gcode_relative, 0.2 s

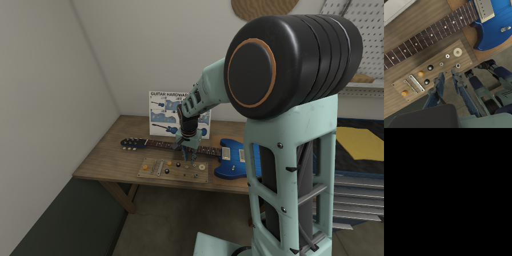R 379 270 130, 0 -1 -100, -13 -99 1, 24. Base. Head 15 42. Camera 1 157 687, 72 19 -67, 26 -97 0

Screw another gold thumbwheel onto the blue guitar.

G91 G1 X-14.7 Y23.5 Z-3.4 A0.3 B-0.2 C5.4 S23.8
